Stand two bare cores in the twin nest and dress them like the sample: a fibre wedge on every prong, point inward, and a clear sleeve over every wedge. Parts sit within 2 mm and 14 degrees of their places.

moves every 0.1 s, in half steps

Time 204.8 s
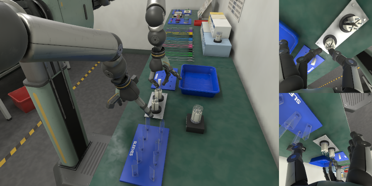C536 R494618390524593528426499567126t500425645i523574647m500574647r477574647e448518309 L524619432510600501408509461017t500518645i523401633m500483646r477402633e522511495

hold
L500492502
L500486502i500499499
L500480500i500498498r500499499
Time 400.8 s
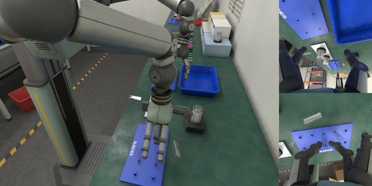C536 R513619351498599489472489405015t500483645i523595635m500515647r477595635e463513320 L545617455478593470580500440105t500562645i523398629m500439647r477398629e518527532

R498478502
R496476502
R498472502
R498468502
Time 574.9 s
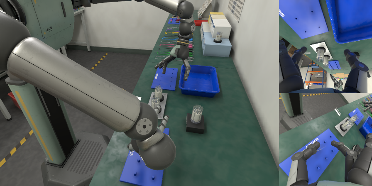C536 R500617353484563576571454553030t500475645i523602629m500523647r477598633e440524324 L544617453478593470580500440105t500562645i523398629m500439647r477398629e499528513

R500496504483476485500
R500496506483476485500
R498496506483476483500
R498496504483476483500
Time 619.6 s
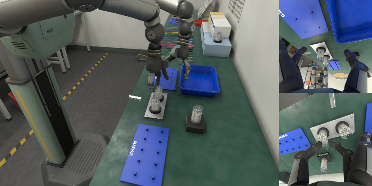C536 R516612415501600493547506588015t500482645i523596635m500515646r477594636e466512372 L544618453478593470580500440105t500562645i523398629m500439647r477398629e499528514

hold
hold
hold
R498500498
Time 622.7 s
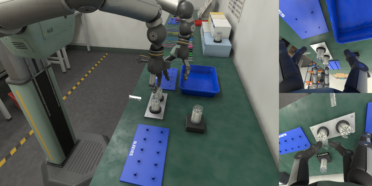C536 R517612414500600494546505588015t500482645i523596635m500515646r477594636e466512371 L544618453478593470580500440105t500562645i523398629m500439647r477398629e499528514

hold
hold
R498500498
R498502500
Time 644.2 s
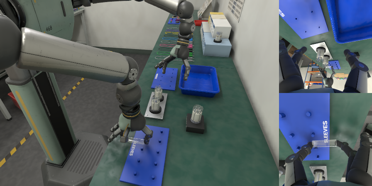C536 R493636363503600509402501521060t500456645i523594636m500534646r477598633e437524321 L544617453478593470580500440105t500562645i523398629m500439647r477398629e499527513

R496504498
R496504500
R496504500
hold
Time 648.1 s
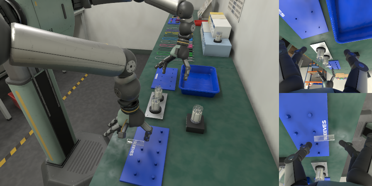C536 R492630362503600509403500525074t500453645i523603629m500545647r477602629e434523320 L544617453478593470580500440105t500562645i523398629m500439647r477398629e499528514

R494498500506524500500t500510500m500490500
R492496500508530500500t500510500m500489500
R490496500508534500500t500510500m500488500
R490496498508534500500t500510500m500488500
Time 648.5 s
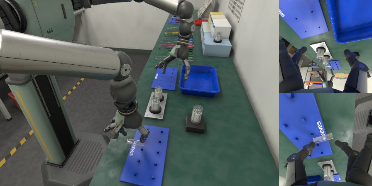C536 R491630362506599514412499547051t500463645i523603629m500532647r477602629e430525317 L544617453478593470580500440105t500562645i523398629m500439647r477398629e499528514

R492496500508534502500t500511500m500488500
R492496500508536502500t500512500m500495500
R494496500508534500500t500506500m500495500e484504491
R494496500508534500500t500506500m500497500
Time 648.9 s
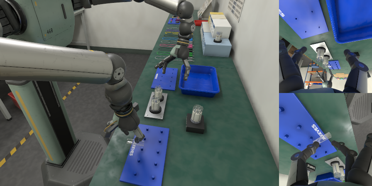C536 R490629362509598518427495568033t500473645i523603629m500524647r477602629e426527314 L544617453478593470580500440105t500562645i523398629m500439647r477398629e499528514

R494496500508534500500t500502499i500499501m500496499r500500501
R490498500508534500500t500504499i500496504m500495499r500496503
R492498500508534500500t500501500i500500501m500499500r500499500
R492500502508534500500t500503499i500498502m500497499r500499501
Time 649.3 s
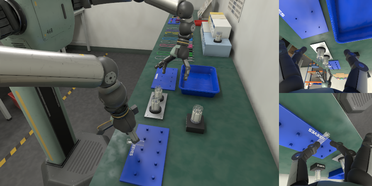C536 R489629362514597521447490584026t500476645i523602630m500520646r477598633e420529311 L544617453478593470580500440105t500562645i523398629m500439647r477398629e499528514

R492500502508534502500t500501500i500501499m500501500
R492500500508534502500
R490500500508534500500m500502501r500503497
R490500500508534500500i500502498
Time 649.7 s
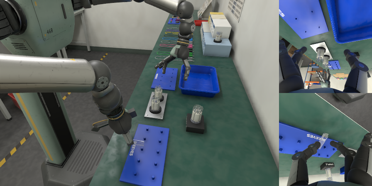C536 R488630361519596522471484594026t500477645i523601631m500521646r477601631e415531309 L544617453478593470580500440105t500562645i523398629m500439647r477398629e499528514

R492500500508534500500r500502498
R492500500508534500500r500503497e488502494
R490502500506534500500
R490502502508534500500
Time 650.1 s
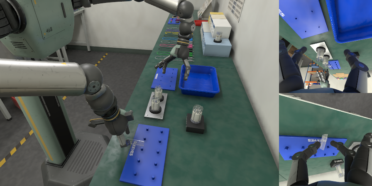C536 R486630361524595522493479598026t500477645i523601631m500521647r477600632e411532307 L544617453478593470580500440105t500562645i523398629m500439647r477398629e499528513

R492502500508534502500
R494500500508534500500r500503498
R494500502506526500500
R494500502504518500500
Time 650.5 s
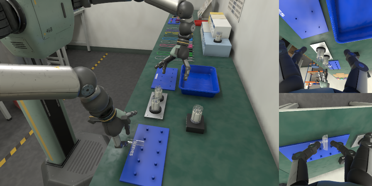C536 R485631361529593521518473595026t500477645i523601631m500521647r477602630e407534306 L544617453478593470580500440105t500562645i523398629m500439647r477398629e499528513

R496500504502510500500
hold
hold
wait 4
R500504502
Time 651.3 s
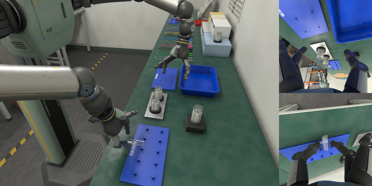C536 R485631361530593521520473594026t500477645i523601631m500521647r477602629e407534306 L544617453478593470580500440105t500562645i523398629m500439647r477398629e499528513

R502512502502502500500
R504516504
R506514504502500498500
R504512502
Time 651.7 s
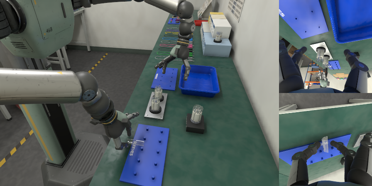C536 R486634362530593522521471594026t500477645i523601631m500521647r477602629e408536307 L544617453478593470580500440105t500562645i523398629m500439647r477398629e499528513

R502510502
R500508502
R500506504
R502506504
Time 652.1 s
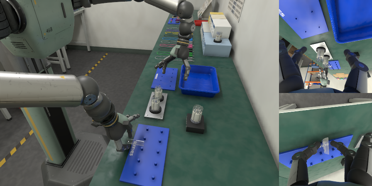C536 R487636362530593522521471593026t500477645i523601631m500521647r477602629e409537307 L544617453478593470580500440105t500562645i523398629m500439647r477398629e499528513

R502506504
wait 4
Rt500500501
hold
hold
R500500500
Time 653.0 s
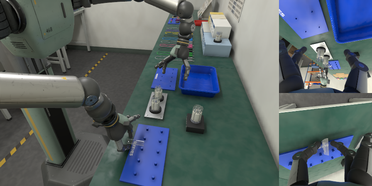C536 R487637362530593522521471593026t500478645i523601631m500521647r477602629e410537307 L544617453478593470580500440105t500562645i523398629m500439647r477398629e499528513

R500502500
hold
hold
Rt500499500
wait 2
Rt500503500i500502498m500496500
Rt500505500m500495500
Rm500495500
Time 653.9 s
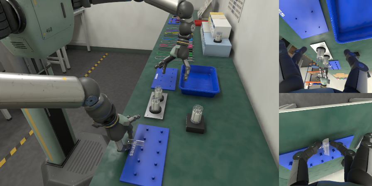C536 R487637362530593522521471594021t500479645i523600631m500519647r477602629e410537307 L544617453478593470580500440105t500562645i523398629m500439647r477398629e499528513

Rt500505500m500495500
Rt500505500m500495500
Rt500501500m500498499
Rt500501499i500501499m500496498r500497502
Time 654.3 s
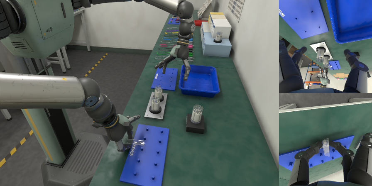C536 R487638362530593522521471593016t500483645i523600631m500516647r477602629e410538307 L544617453478593470580500440105t500562645i523398629m500439647r477398629e499528513

Ri500499500r500495504
Rt500503499m500495499r500495504
hold
Ri500502498r500497503
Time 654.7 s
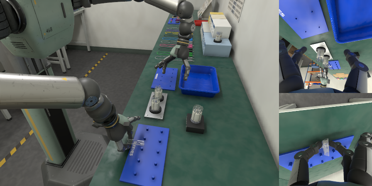C536 R487638362530593522521471593015t500482645i523596635m500515647r477598633e410538307 L544617453478593470580500440105t500562645i523398629m500439647r477398629e499528513

hold
hold
hold
hold
Ri500504497r500501499
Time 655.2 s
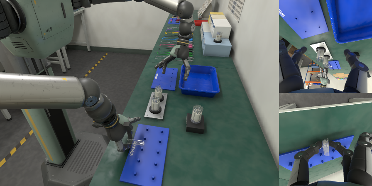C536 R487638362530593522521471593015t500482645i523594636m500515647r477596635e410538307 L544617453478593470580500440105t500562645i523398629m500439647r477398629e499528513

hold
hold
R500496502r500499501
R500494504
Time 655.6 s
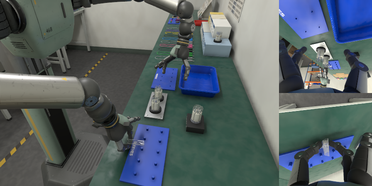C536 R487637362530593522521471593015t500482645i523598633m500515647r477597634e410538307 L544617453478593470580500440105t500562645i523398629m500439647r477398629e499528513

R500490502
R498486502500502500500r500501499
R498484502504504502500
R500486502508506506500
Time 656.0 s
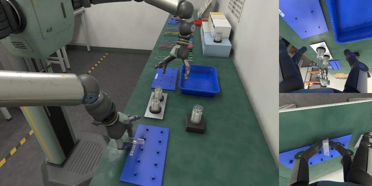C536 R487635362530593523522470593015t500482645i523598633m500515647r477596635e409537307 L544617453478593470580500440105t500562645i523398629m500439647r477398629e499528513

R500488502510508510500r500499500
R500488502514510511500
R500488504516512511500
R500488502514512511500
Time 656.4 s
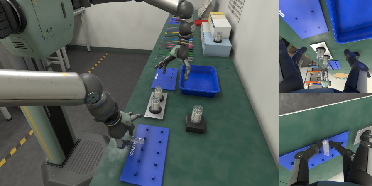C536 R488633362525592530532463587015t500482645i523598633m500515647r477595635e409536307 L544617453478593470580500440105t500562645i523398629m500439647r477398629e499528513

R500486502514510511500
R500486502514510511500e510492502
R500488502514512511500
R502488502514512511500
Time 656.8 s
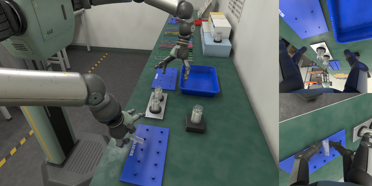C536 R488631363520591537541458581015t500482645i523598633m500515647r477595635e410535307 L544618453478593470580500440105t500562645i523398629m500439647r477398629e499529514

R502488500516512511500
R502490500516510511500
R504490500514510511500
R502490500514512511500
